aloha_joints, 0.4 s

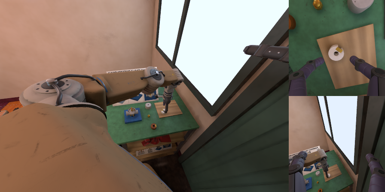R joints 127 20 -69 132 -77 -27 -89, 386 10 594, 74 62 -27, 60 -79 -16, 126, tips 0 -74 146, 0 74 147. L joints 77 8 -118 19 -66 23 -24, 505 314 66, 0 -1 -100, 68 74 -1, 56, tips 0 37 146, 0 -36 146. Torso joints 558. Base. Head 49 45. Camera 72 62 670, 47 54 -70, 75 -66 0
[1.351, 0.140, -2.056, 0.332, -1.155, 0.398, -0.411, 0.44, 0.000, 0.037, 0.146, 0.000, -0.036, 0.146, 2.213, 0.358, -1.204, 2.298, -1.340, -0.463, -1.561, 1.00, 0.000, -0.074, 0.146, 0.000, 0.074, 0.147, 0.558, 0.000, 0.000, 0.000, 0.852, 0.779]

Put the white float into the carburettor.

[1.343, 0.128, -2.105, 0.326, -1.126, 0.433, -0.381, 0.45, 0.000, 0.037, 0.146, 0.000, -0.037, 0.146, 2.212, 0.358, -1.204, 2.297, -1.340, -0.463, -1.563, 1.00, 0.000, -0.074, 0.146, 0.000, 0.074, 0.147, 0.558, 0.000, 0.000, 0.000, 0.850, 0.778]
